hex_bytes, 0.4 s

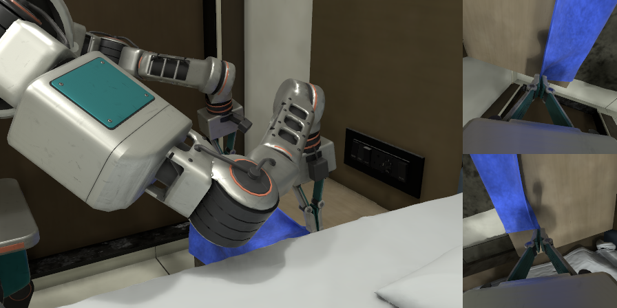R 162 510 962, 17 98 10, 88 -19 44, 1. L -17 511 1284, 8 96 28, -86 21 -47, 2. Camera 588, 0 35 94, 100 1 0

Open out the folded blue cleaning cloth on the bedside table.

81AB2B98C76D7FB7EFFFF83D4FA98788D84D7DDFFF
